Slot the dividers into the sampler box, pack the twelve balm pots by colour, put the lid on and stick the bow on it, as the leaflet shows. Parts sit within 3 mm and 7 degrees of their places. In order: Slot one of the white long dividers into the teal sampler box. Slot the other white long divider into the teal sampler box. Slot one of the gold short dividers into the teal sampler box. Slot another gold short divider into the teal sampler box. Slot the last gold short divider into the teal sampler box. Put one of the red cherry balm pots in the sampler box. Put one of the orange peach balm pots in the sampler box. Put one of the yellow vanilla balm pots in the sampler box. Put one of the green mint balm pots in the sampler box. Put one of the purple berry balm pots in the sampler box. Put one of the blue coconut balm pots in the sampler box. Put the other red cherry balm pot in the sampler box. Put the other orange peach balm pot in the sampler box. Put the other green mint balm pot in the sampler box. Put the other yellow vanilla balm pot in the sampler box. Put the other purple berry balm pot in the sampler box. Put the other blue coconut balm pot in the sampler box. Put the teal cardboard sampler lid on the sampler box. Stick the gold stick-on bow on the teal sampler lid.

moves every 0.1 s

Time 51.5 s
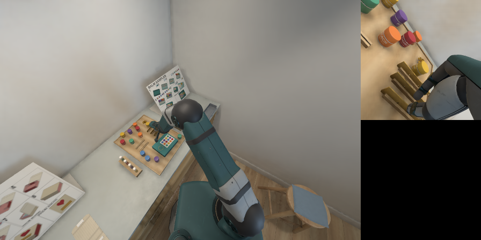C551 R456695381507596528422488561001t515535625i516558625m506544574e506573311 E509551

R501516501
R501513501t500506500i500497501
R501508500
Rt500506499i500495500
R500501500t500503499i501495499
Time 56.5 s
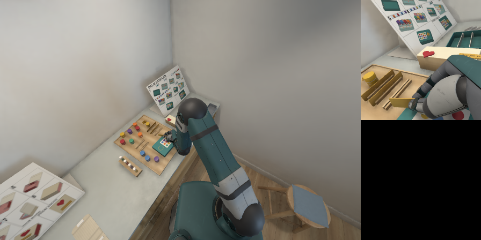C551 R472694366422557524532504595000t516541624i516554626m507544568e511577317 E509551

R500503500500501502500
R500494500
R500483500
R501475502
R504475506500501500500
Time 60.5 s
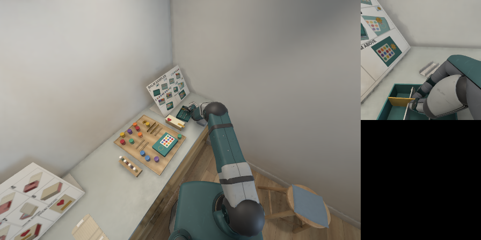C551 R516699437442569544560499580000t515541624i517554625m507544568e537598334 E509551

R501510500
R501508500
Rt500506498
R499506499499500500500m499500500
R500506499t500507497i501495498m500500499
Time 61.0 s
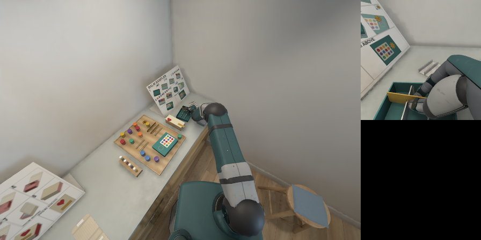C551 R516700438443569544560498580000t516541624i517553625m506544567e537599335 E509551

R500504499t500508497i501493498m500500498
R500497499m500501498
R500488499m500501498
R499481500m500501498
R499479500500499499500t500506498i500495498m500500499
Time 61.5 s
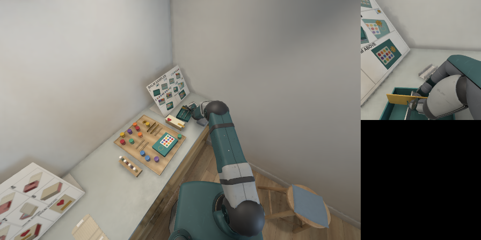C551 R516695437443569544560499580000t515541624i517553626m506545564e538595334 E509551

R498484501499497496500t500504499i500497499m500499501
R498489501499494492500m500499503
R498494500498494491500m500499503
R499496501499495492500m500500503
R499499501499497496500
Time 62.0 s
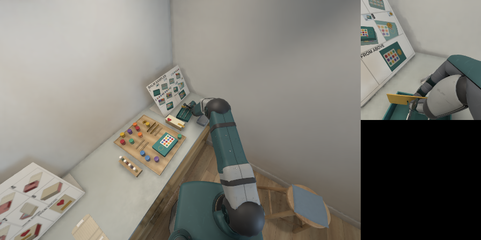C551 R516691437448577538552493585000t515541624i516554626m506544567e537591332 E509551

R499502500
R500504500
R500505500
R500505500
R500504500
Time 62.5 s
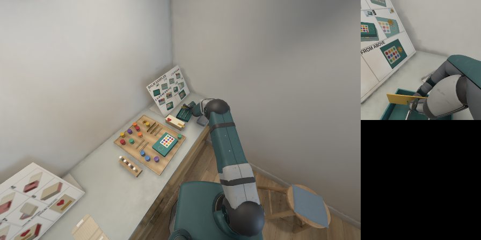C551 R515693437448577537552494585000t515541624i516554626m506544568e537592332 E509551

hold
R501501500
hold
hold
R498482496500499499500
R494465489500498499500
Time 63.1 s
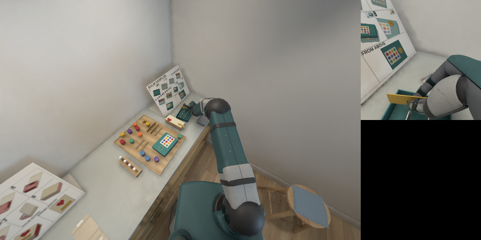C551 R515689436449577537551493586000t515541624i516554626m506544568e537591332 E509551

R487461475500496498500
R480473461498494498500
R475486452498493497500t501506498i501494498m500500499
R473496448498492497500t501507498
R472501446498491496500i501493498m500500498
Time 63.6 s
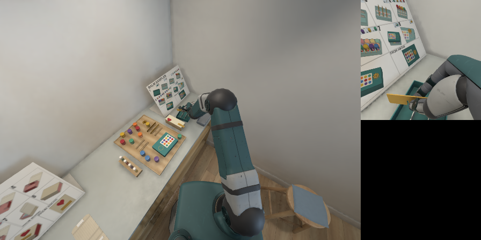C551 R505680415449580530541493591000t515541624i516554626m507544567e534572322 E509551

R471501447498491496500t501508497i501492497m500500497
R471500447498490496500
R470500447498490497500m500501498
R470500447498490497500m500501498
R471501447498489497500
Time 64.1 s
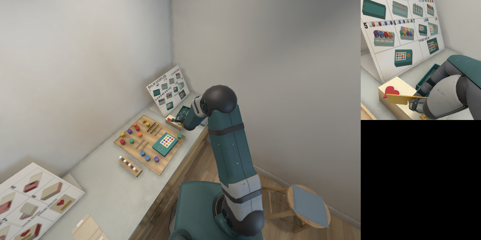C551 R491680388450584519525493597000t515541624i516553625m507545563e527562313 E509551

R471501446498488496500
R470501447498488496500
R471504448499488497500
R473509453499488497500
R482520469499492498500
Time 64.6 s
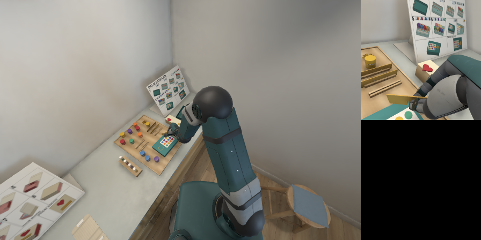C551 R479683364452588508505493600000t515541624i516553625m507545563e520557304 E509551

R491527486
R496520496t501507498i501494498
R498508499t501504499i501497499m500499501
Rm500499503
Rm500499504
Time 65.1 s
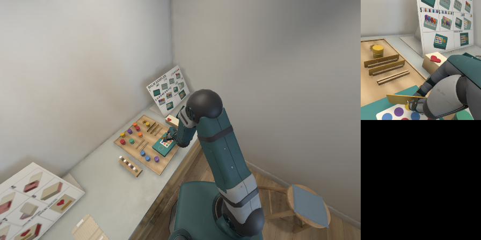C551 R477689362452588507503494600000t515541624i517554626m507544565e516562308 E509551

R500501500
R502505500499501500500
R504510500499502501500
R505513500499502501500
R504513500
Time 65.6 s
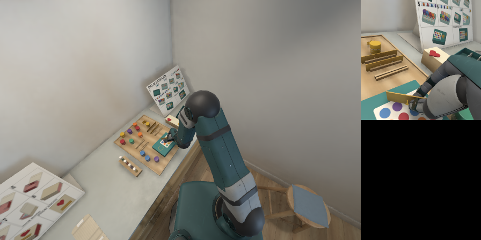C551 R479693361452587507505495600000t515541624i517554626m507544567e516565310 E509551

R502508499
R501502500
R501490500
R501480501
R502474502500501500500
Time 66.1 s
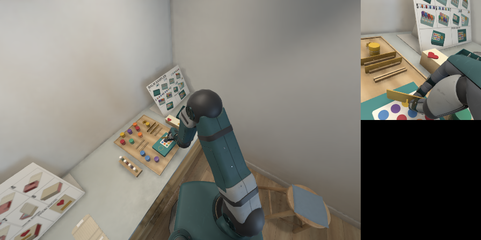C551 R479689361452587507506495600000t516541624i517554626m507544567e517563309 E509551

R505476507500502501500
R512486524500506501500
R520495540500510502500
R525500549500512503500
R527499552500512503500
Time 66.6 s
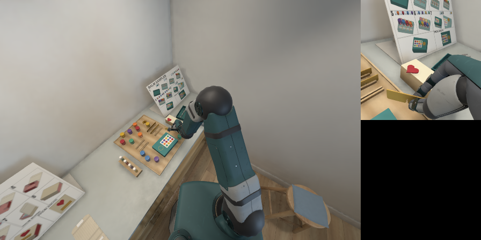C551 R487685378450585513520496598000t516541624i517554626m507544567e523561309 E509551

R527499552501511503500t500505498i500495498
R527500552501511503500t500506498i500494498
R527500552501510503500t501507498i501493498m500500499
R528500553501510503500m500500498
R528499553502510503500t501508498i501492497m500500497
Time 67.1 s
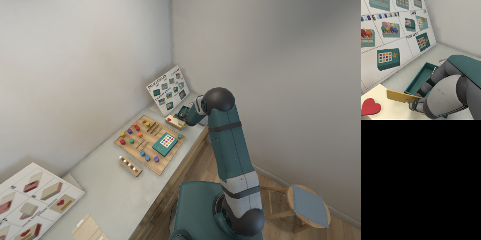C551 R500684405448582523537497593000t515542624i517554626m507544566e530568318 E509551

R528500552502509503500
R528500552501509503500m500501498
R528500552501508503500
R527502551502508503500
R526506548502507503500
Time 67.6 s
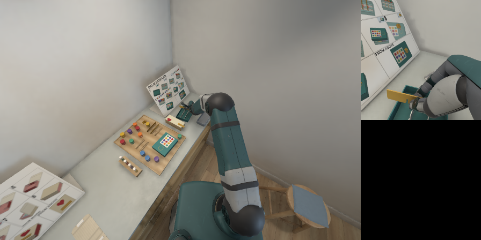C551 R513685431448579532550498586000t515542624i516554625m507545563e536580327 E509551

R519516532501505502500
R509524514
R504521503
R502511501t501505498i501495498
R502505500501500500500t501503499i500496499m500499502
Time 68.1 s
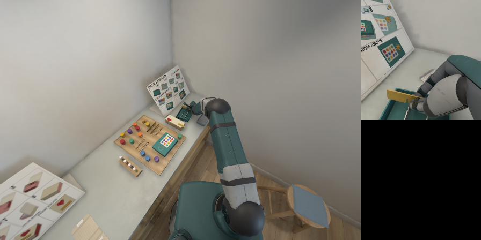C551 R516693437448578534553498585000t515542624i516554625m507545563e538591332 E509551

R501504500m500499503
R500505500m500499503
R500504500m500500502
R500503500
hold
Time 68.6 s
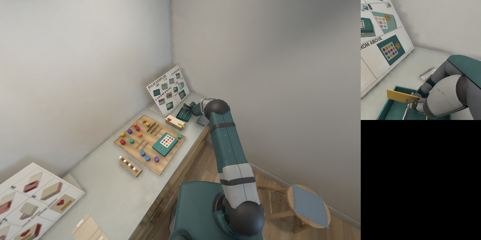C551 R516695437448578535553497585000t515541624i516554626m507544567e538593333 E509551

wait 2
R500499500
R500500500
R500503500
R500507500m500499501
R500509500501500501500
R500509500
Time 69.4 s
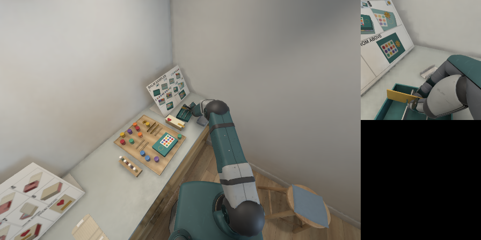C551 R516697437448578535553497585000t515541624i516554626m507544567e538595333 E509551

R500510500
R500510500500500500500
R500511500
R500510500
hold
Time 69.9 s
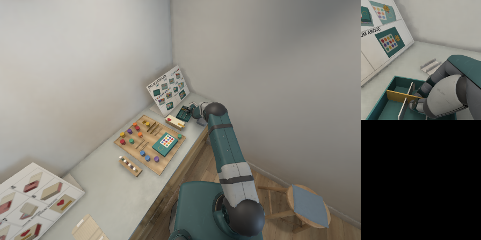C551 R516702437448578536553497585000t515541624i516554626m507543568e537599335 E509551

R500502500
hold
hold
Rt500503499i500497499
Rt500501500i500499500
Rt500499500i500501500
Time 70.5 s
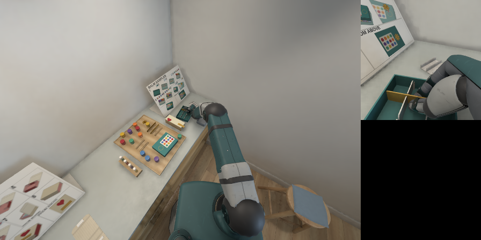C551 R516703438448578536553497585000t515541625i516555626m507543568e537599335 E509551

Rt500496500i500503500
Rt500494500i500505500
Rt499491500i499507499m500500502
Rt499490500i499505500
Rt499491500i500502500m500500502
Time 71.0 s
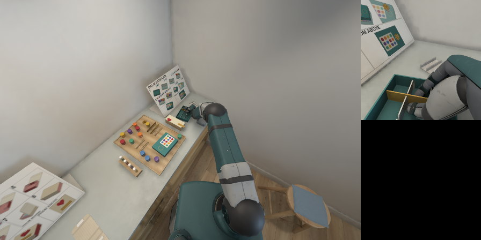C551 R516703437448578536553497585004t516534624i515561626m507543570e537599335 E509551

R500498500t499493500m500500502
R500487500i500499500m500500502
R500473500t499502501i500498500m500500504
R497460498500498498500t500504500i500495499m500500503
R492456494500495496500t500505500i500498500
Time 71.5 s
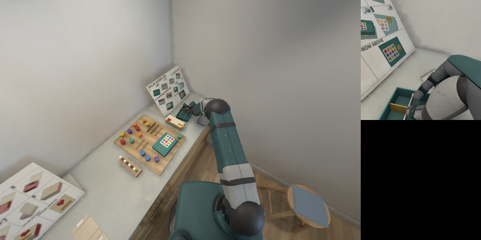C551 R515691437449578535552496585004t515531624i516558625m507543574e537592332 E509551

R483469489500491492500i500497499
R476486484500488489500t501506498i501495498m500500498
R473497483501486488500t500501500i500501500m499500501
R472499482501486488500
R472500481501485488500
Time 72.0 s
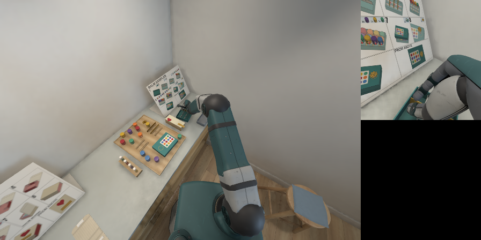C551 R504685428458587525530487594001t515534624i516558625m506543574e533582328 E509551

R472499482501485488500
R472499482502485488500
R471500482502485488500
R471500481502485488500
R472500482502485489500
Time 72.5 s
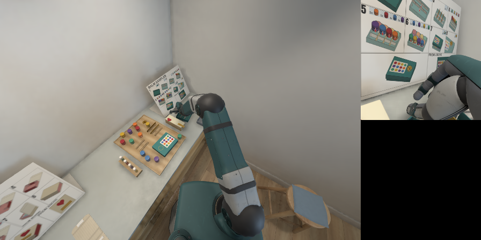C551 R490685419472594519500480598002t515534624i516558625m506543575e526578324 E509551

R472500481502485489500
R472500481502485489500
R472499482503485489500
R473499482503484489500
R474500482503484489500
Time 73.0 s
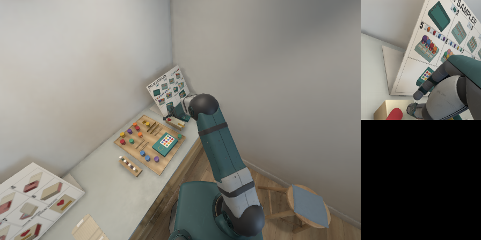C551 R478686410486597518470478593002t515534624i516558625m506543575e520576320 E509551

R474500481503485489500
R473500481504485490500
R473500481504485490500
R474500481504484490500
R474499481504484490500
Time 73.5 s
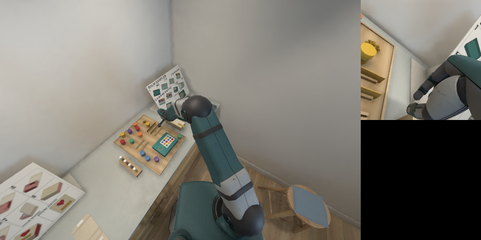C551 R465686401499597523442481579002t515534624i516558625m506543575e514574317 E509551

R474499481504484490500
R474501481504484490500
R476506482504486491500
R480511484504488493500
R487517490502492496500
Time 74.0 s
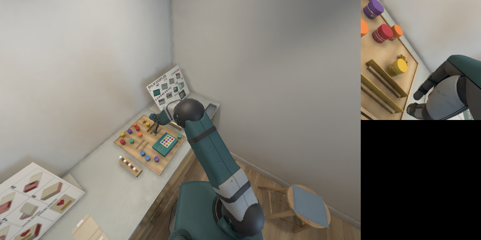C551 R454688393508595531422486561002t515534624i516558625m506543575e507575313 E509551

R494519495
R498514498
R499505500500500500500
R500500500
hold
R500501500
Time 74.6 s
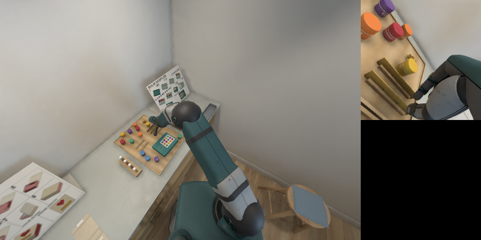C551 R453693392508595531421487560002t515534624i516558625m506543575e505578314 E509551

R500507500
R500513501
R500515501
R500513501t500504500i500496500
R500507500
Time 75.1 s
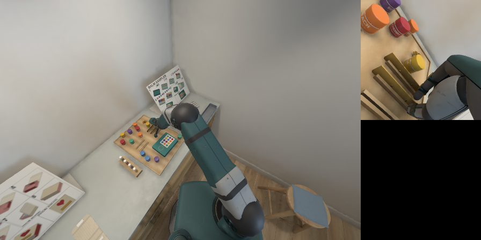C551 R453698393508595531421487560001t515535624i516558625m506543575e504582316 E509551

R500503500t500504500i501495500
Rt500504500i501495500
Rt500504500
Rt500504500
Rt500503499i500496499m500500499
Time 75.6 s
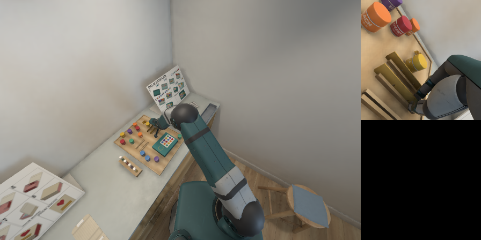C551 R453699393508595531421487560000t515539625i517553626m506543575e504583316 E509551

R501499500i500495498m501500497
R500490500t500505498i501493498
R500479499m500500497
R501466499500501501500m500500497
R503461498499502502500m500500497
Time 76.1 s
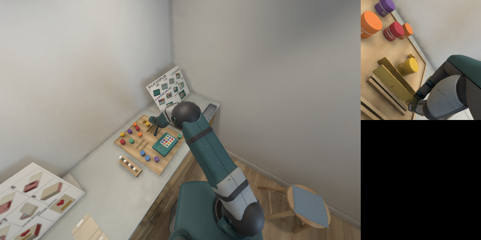C551 R453692392508595531422487561000t515539624i517551626m506543571e506577314 E509551

R508469495497506505500
R513484490494511509500
R516494488493514511500
R517499488493514511500
R517500488494514511500
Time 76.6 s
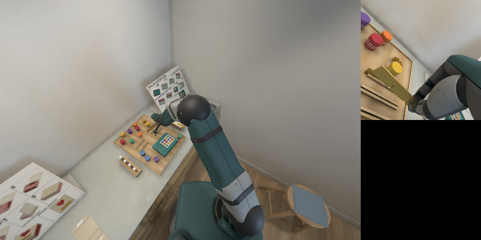C551 R459683387498598522436482575000t515539624i517551626m506543569e511568310 E509551

R518501488494514511500
R518500488494514511500
R518500487493514511500
R517500488494514511500
R517501488494514511500
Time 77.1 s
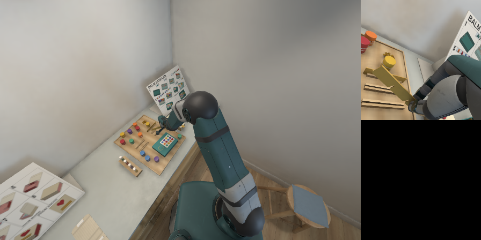C551 R467683381482597514461480590000t515539624i517551626m506543569e515564308 E509551

R517500488494513511500
R517500487494513512500
R517501487494514512500
R517501487494514512500
R517500487494513512500
